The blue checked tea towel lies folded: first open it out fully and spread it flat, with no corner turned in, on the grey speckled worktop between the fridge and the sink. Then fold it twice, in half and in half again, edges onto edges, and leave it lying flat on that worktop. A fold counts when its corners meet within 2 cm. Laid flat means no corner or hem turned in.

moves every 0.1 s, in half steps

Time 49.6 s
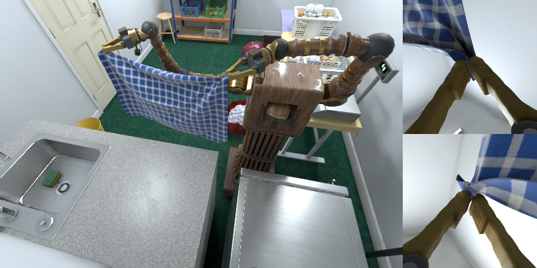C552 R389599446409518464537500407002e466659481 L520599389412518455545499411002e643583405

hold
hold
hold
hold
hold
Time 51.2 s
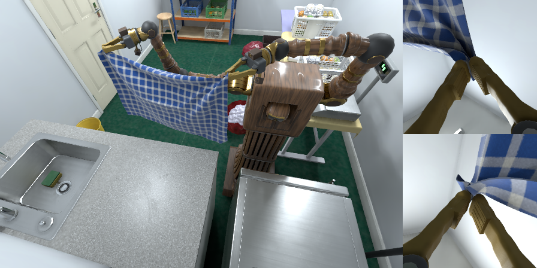C552 R389599446409517464537500407002e466659481 L520599389412517455545499411002e643583405

hold
hold
hold
hold
hold
R487490418495498512500 L489492424493496512500
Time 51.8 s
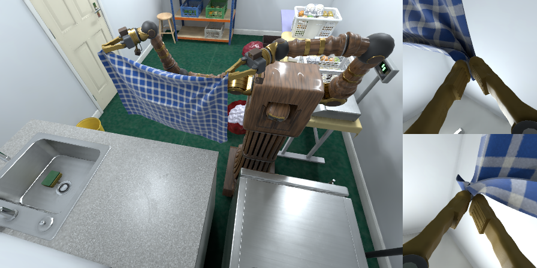C552 R389599446408517463537500407002e466659481 L520599388412517455545499411002e643583405

R470486327492496521500 L477488342490494522500e476558394
R452494241492492521500 L457496264490492522500e456586365
R439506201493488517500 L448508229493492517500
R440518211495488512500 L448522242
R448526248496488507500 L458532283497494503500
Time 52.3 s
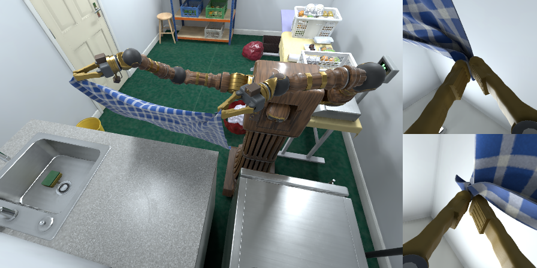C552 R378599397409506459541500409002e464646468 L511599344413505451549501413002e635596386

R467538326499490502500 L474540355
R484560394499494498500 L486558414499496498500
R495620458505498490500 L495620464505500490500
R502686508510502478500 L502686508513502479500
R509718550513506469500 L511718551515508473500
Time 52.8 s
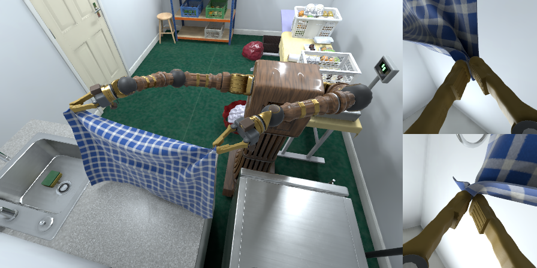C552 R374622374411512456544500410002e464644457 L507622325414513450550500414002e628609375

R516714572517508466500 L518712580518512469500e508560451
R516656566513508473500 L519656574513512475500e502538472
R512586545507504483500 L515588550
R506534521503502491500
hold
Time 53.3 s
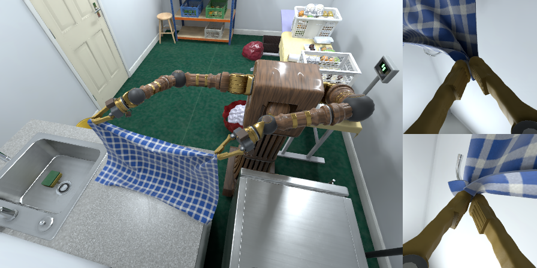C552 R376647383412527461541500409002e464654470 L509647335414527456545500411002e631616369

hold
hold
hold
hold
R502498506
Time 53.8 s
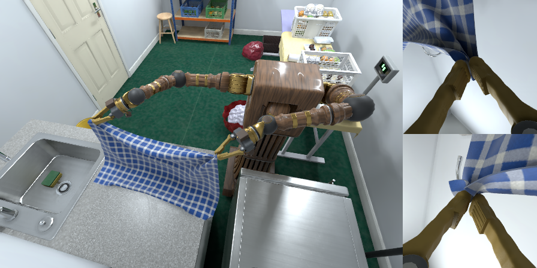C552 R376647383412528461540500409002e464654470 L509647336414527457545500411002e631616369

hold
hold
hold
hold
hold
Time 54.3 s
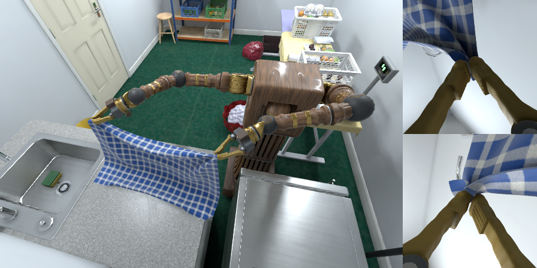C552 R376647383412528461540500409002e464654470 L509647335414527457545500411002e631616369

hold
R505532517504502493500 L506532527505504490500
R507564529507506483500 L513564548509508483500
R508588539509508476500 L517588568511510476500
R509594543509508474500 L519596574511510474500
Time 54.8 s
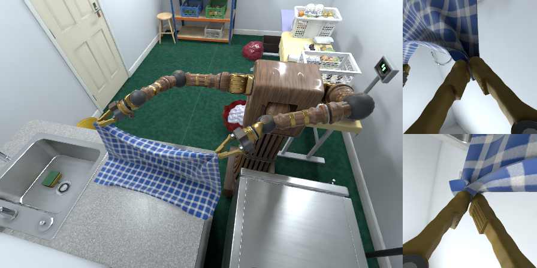C552 R377658388414537465538500407002e464656472 L511657343415537462541500409002e631615370

R509596543511508474500 L519600574513512473500
R510596545511508474500 L519600574513512473500
R512590553509508476500 L519594574511514476500
R514586560507508481500 L519588574508514479500e475512506
R515582569505506484500 L519584574505514482500e475518501
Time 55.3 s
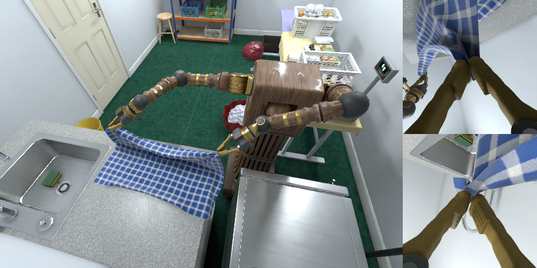C552 R379677398419552473532500405002e465660478 L514676357420553473532500405002e628614372

R516580572504506484500e503506518 L519584576505516484500
R516580572505508484500e506502519 L519584576505516484500
R516580572505508484500e505498515 L519584576505516484500
R518584580505510482500 L521588581503520482500
R519588590503512482500 L522592592503526482500
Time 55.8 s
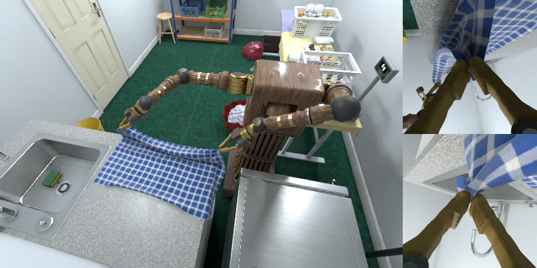C552 R382695413424562479526500404002e469664488 L517694373424563484520500402002e623619371

R519594597503514482500 L524596599503528482500
R521594596503514482500 L524594599503530482500
R518582586504514484500 L521584590503526482500
R515568577504514484500 L519570576502522485500
R514556567502514487500 L517560568500520487500e475534501
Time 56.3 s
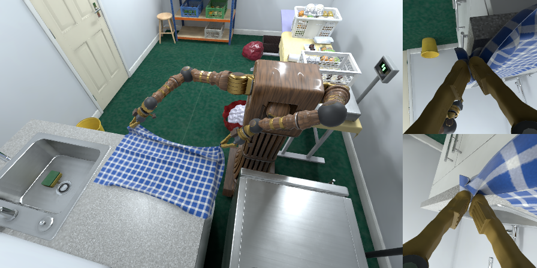C552 R385712431430571488516500401002e474667498 L521712391430571499502500400002e617626372

R512550559502512487500 L517552562500518487500e483542493
R509534543 L512536545e489534493
R505518524 L508518527e496518495
L505508511499504498500
L504502505
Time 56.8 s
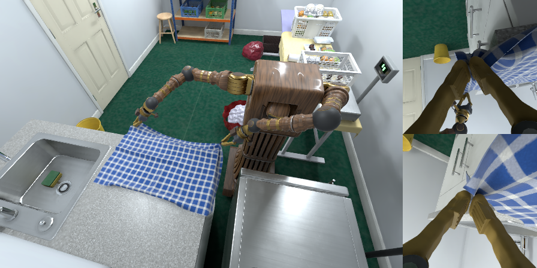C552 R386718438433574492512500401002e475668501 L523717398433574504495500400002e614632371

hold
hold
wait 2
R502498499 L504502505
hold
hold
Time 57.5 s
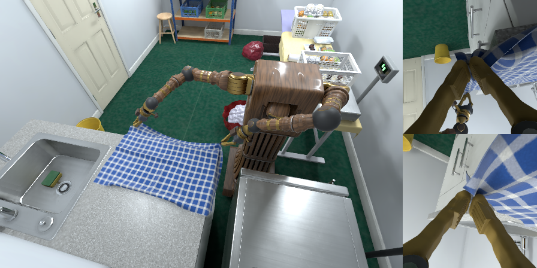C552 R386718437433574492512500401002e475668501 L523717398433575504494500400002e614632371

R501500502
hold
hold
hold
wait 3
R504498511 L504502513
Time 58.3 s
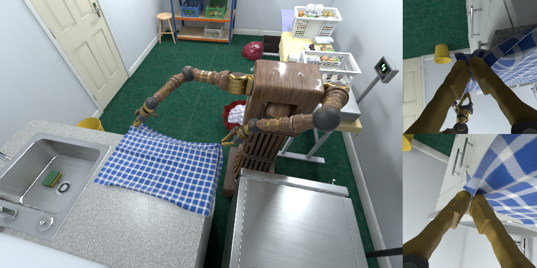C552 R386718437433574492512500401002e475668500 L523717398433574504494500400002e614632371

R505498522 L506502521
R506498532 L507502529
R504498534 L506500532e501520491
R504498532 L506500532e503524489
R503500530 L505500530e505524488
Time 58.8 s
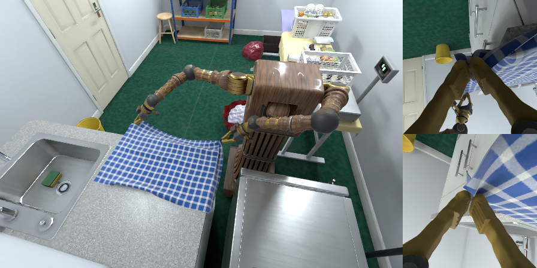C552 R387718443433574492512500401002e478669504 L523717403434575504494500400002e614634370

R503500522 L505500524
hold
hold
R501498504
hold
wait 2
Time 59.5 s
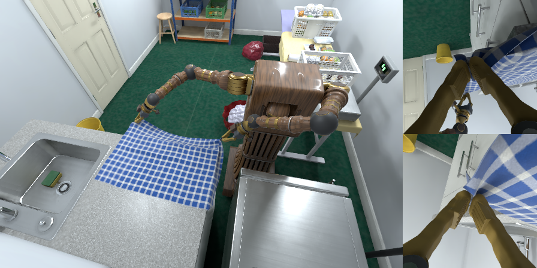C552 R387718445433574492512500401002e479669506 L524717405433575504494500400002e613636370

hold
hold
hold
hold
hold
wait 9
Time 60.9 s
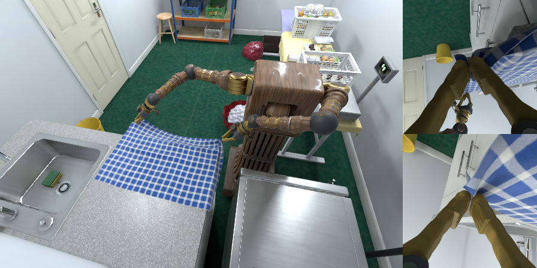C552 R387718445433574492512500401002e479669506 L524717405433575504494500400002e613636370

hold
hold
hold
hold
hold
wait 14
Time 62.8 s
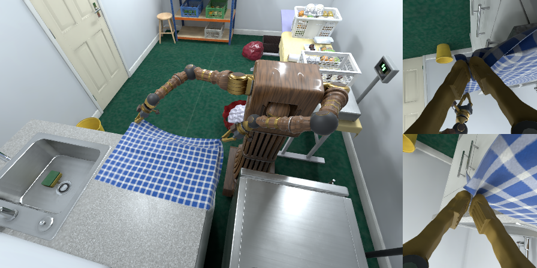C552 R387718445433574492512500401002e479669506 L524717405433575504494500400002e613636370

hold
hold
hold
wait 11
R500530494 L501524498
R497562482 L500548492e508554479
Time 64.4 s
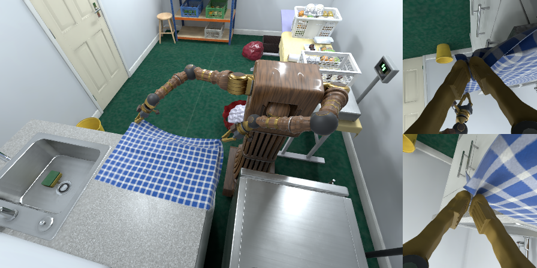C552 R387718445433574492512500401002e478669505 L524717405433574504494500400002e613637369

R494586475 L498566488e509580474
R494588475500500500519 L498566488500498500519e515588473
R500564485 L500550494498500501500e511566482
R501534498498502499538 L502528501498500501539e509538489
R504514505 L504514505498502501500e506518494
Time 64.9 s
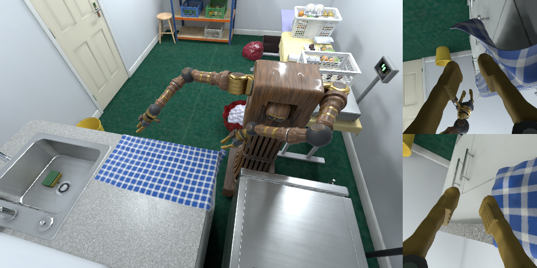C552 R386734440433574492512500401038e474669499 L523729402433574504494500400033e614651366

R506502506498502499500 L507502510498502501500e514516490
R516474510498502499500 L523478514e530504480
R525442513 L539450519e537480478
R533416519 L553430521e547458475
R536406516 L558422518
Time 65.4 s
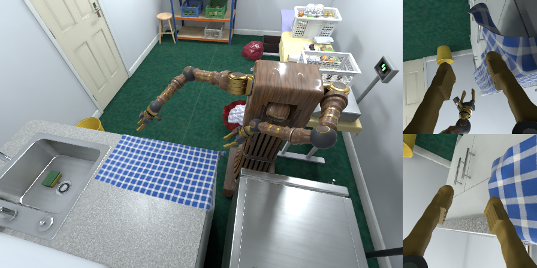C552 R389727442434574492510498401043e478670504 L528723404433574504493499400042e619650363

R535408500502494499500 L554418492499500504500
R535410479501488498500 L550414464500500508500
R538410465503484497500 L549410441502498512500
R538410459503484497500 L548408433502498514500
R539410457503484497500 L546408431503498516500
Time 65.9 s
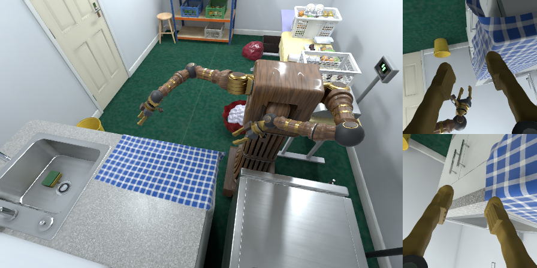C552 R397708438435575488518500402043e480668508 L539705396428570504494499400042e635638358

R540412452501484496500 L546408431501498516503
R543414435501482496500 L544410424501498516500
R545416415501482496500 L542412418500498515504
R549418399501482498500 L538416413502498512500
R549420395501482498503 L537418415502500512500e568396550
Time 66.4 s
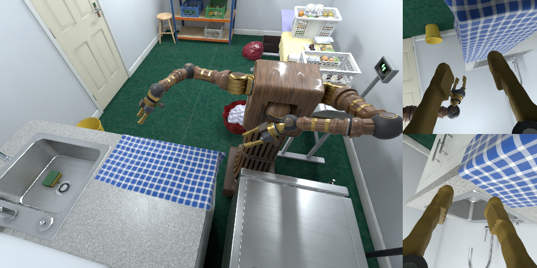C552 R406690423439577481530500405043e476665502 L548686379421561503496500400046e658625358

R547424400501484498503 L531426425504500511500e532368576
R543430409501484498500 L528426427502498514500e483336616
R541432410501486498500 L527420416500494515504
R544428405499484496500 L533412408497492518500
R543436414499486498500 L533424425
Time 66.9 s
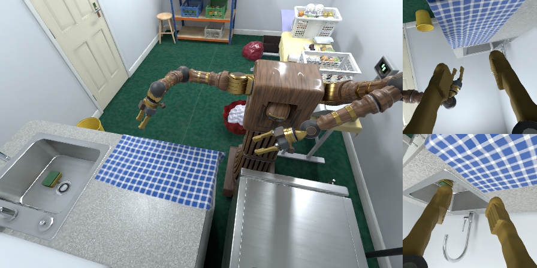C552 R415675402443578475541501409046e468660487 L554669360415553502498500400050e663597378

R530456443499490498500 L526450454500498506500
L513478481
hold
hold
hold
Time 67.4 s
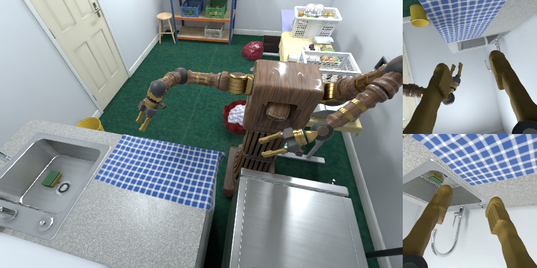C552 R419670394445579473545500411046e466657480 L557663354414551502498500400050e661591385

hold
R501498504
R499498504 L497500505
hold
R499498504 L497500503
hold
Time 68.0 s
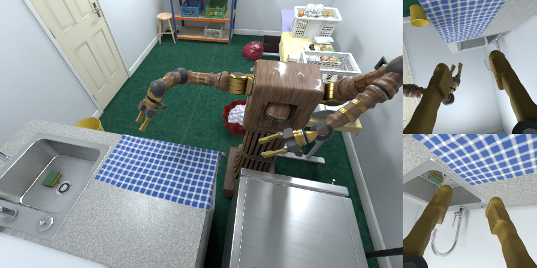C552 R419670394445579473545500411046e466657480 L557663353414551502498500400050e661591385

hold
R501498504
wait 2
R501506504e493500469 L501508504e484524482
R501522504e493514469 L501524504e484538482
R501542504e493532471 L501542504e481556481
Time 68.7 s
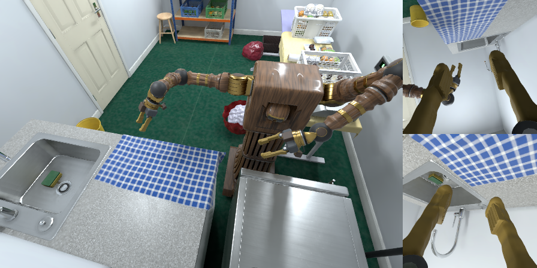C552 R419671395445579472545500411046e466659480 L557664353414551502498500400050e661593385

R501556504e494542473 L499556504e481566479
R501562504e494546473 L499562504e480570477
R501558502e493544471 L501558504e480568481
R501550502e493542469 L501552504e478562488
R501538502e491538465 L501540504e474554497
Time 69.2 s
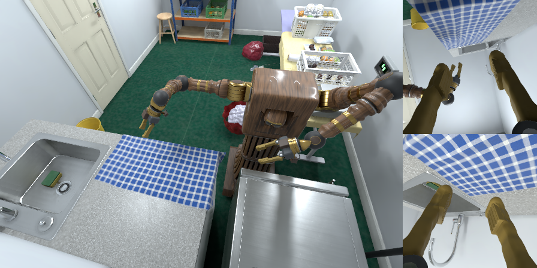C552 R418684395445579473545500411046e466670481 L557677353414551502498500400050e662605383

Le474536497
hold
R503500503
L501502504
hold
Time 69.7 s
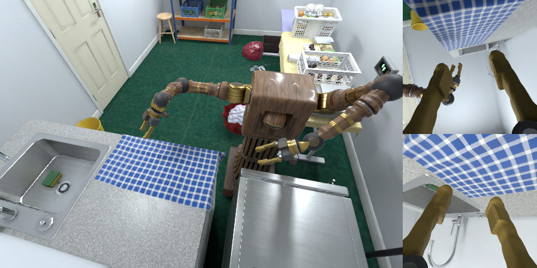C552 R419686395445579472545500411046e466674480 L557679353414551502498500400050e661608385

hold
R501500502502498501500
R503502495508488506500
R504504486516476510500
R505504482521466513500
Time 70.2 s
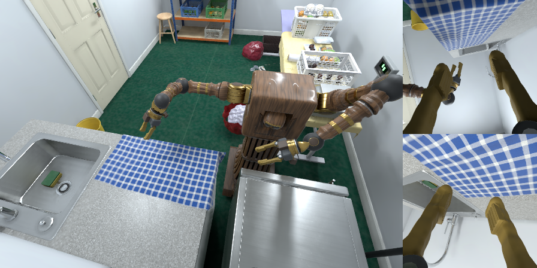C552 R419687393445578472552507415046e466674480 L557679353414551502498500400050e662608384

R506504479523462514500
R506504479523460514500
R506504477523460514500
R506506477523460514500
R506506477523462514500
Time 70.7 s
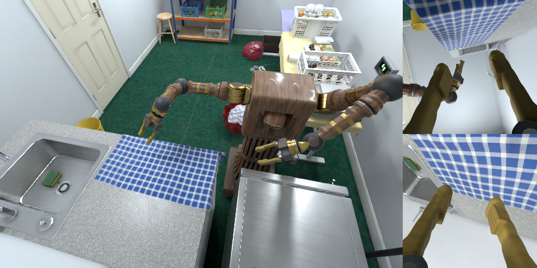C552 R420688388445578470572526436046e465673477 L557679353414551502498500400050e662608384

R506506479524462516500
R506504479524462516500
R506504477524460516500
R506504477521460514500
R506506477521460514500
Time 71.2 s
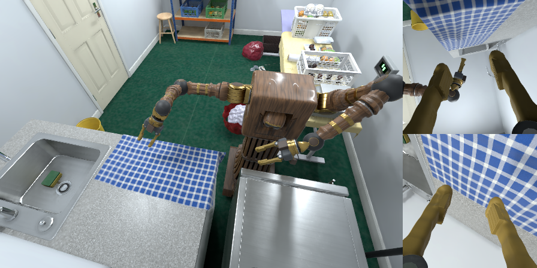C552 R421689382445577468583544465046e464672474 L557679353414551502498500400050e662608384

R506506479523462514500
R506506479523462514500
R506504477524462516500
R506504479524462516500
R506504479524462516500
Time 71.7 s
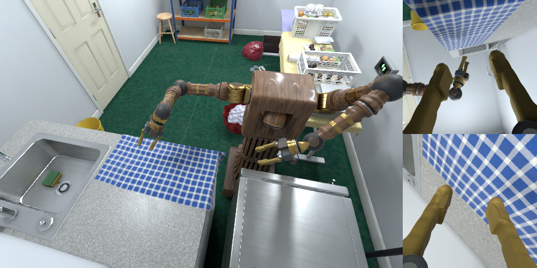C552 R422691377446577466582556497046e464671471 L557679353414551502498500400050e662608384

R506504479523460514500
R508506477523460514500
R506506477523460514500
R506504479523462514500
R506504479524462516500
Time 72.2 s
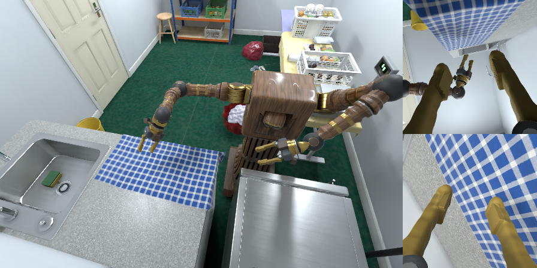C552 R423692372448578464572562530046e464670468 L557679353414551502498500400050e662608384

R508504479522462516500
R506508479522462516500
R506512479522462516500
R506514477522460518500
R506514477520460519500
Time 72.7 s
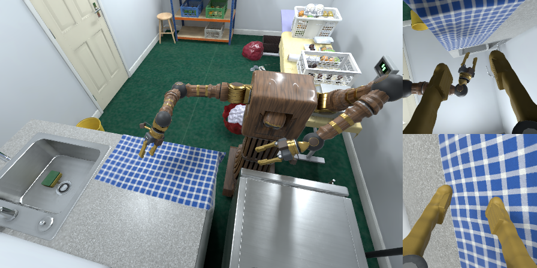C552 R424695367449577462551562559046e463669464 L557679353414551502498500400050e662608384

R506514479520462519500
R506514479520462519500
R508514479520462519500
R506516479522462518500e499498450
R506514479520462519500e499500450
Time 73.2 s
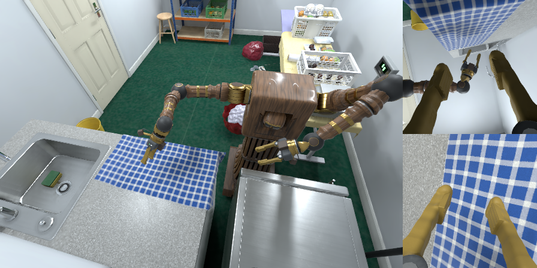C552 R425698362449576460524557579046e463669461 L557679353414551502498500400050e662608384

R506516479520462519500
R508514477520460519500
R508514477520460519500
R506514479522462518500
R506514479520462519500
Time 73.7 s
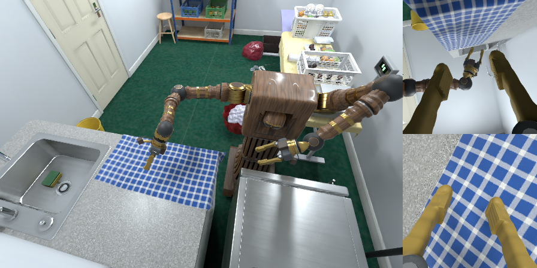C552 R426701356450576458492544589046e463669458 L557679353414551502498500400050e662608384

R506516479520462519500
R506516479520462519500
R506514479520462519500
R508514479522462518500
R508514479522462518500
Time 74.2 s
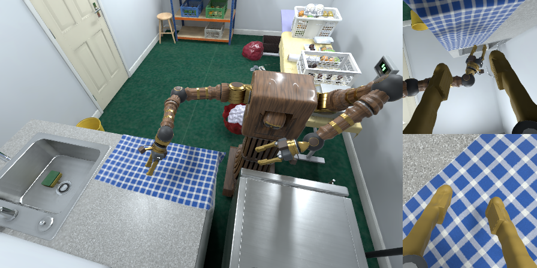C552 R427705351452576456462527588046e463669454 L557679353414551502498500400050e662608384

R506514479520462519500
R506514479520462519500
R506514479520462519500
R506514479520460519500
R507518481520462519500
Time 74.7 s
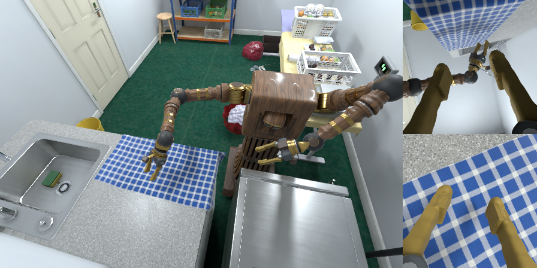C552 R428709346454577455436507576046e464668450 L557679353414551502498500400050e662608384

R505530488514474512500
R505542494e506516458
R502552501
R502554499501498502500
R497538484495498506500
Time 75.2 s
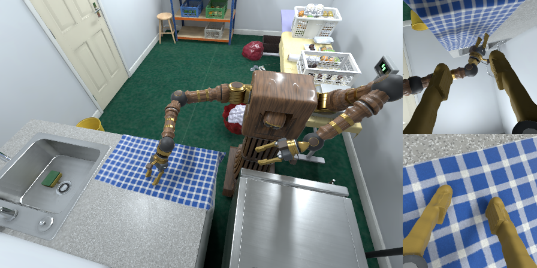C552 R428718344454577455429500571046e464671448 L557679353414551502498500400050e662608384

R492518467492496509500
R490506455488496510500
R486506448488496510500
R485506444486496510500
R485506444487496512500
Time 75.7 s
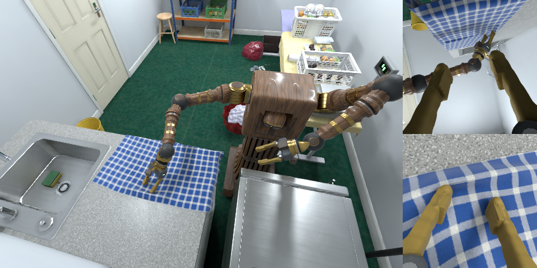C552 R426718333451569447427500568046e465671441 L557679353414551501498500400050e662608384

R487506443487496512500
R487506443487496512500
R487506445486496510500
R487506445486494510500e532526419
R488506447487494512500
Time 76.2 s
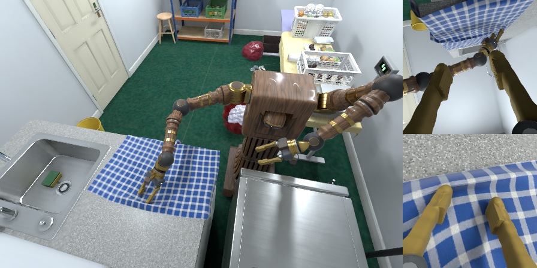C552 R423718321447559439425500566046e468673432 L557679353414551501498500400050e662608384

R488506447487494512500
R490506447487496512500
R491498450488496510500
R500466473492498507500
R505432503
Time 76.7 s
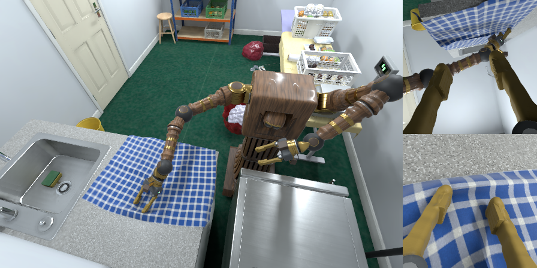C552 R421716310445550433423500564046e472675423 L557680353414551502498500400050e662608384

R494420548500506500500e495480510
R476436585505512494500
R458460607508516491500
R454470608508518491500
R468480581
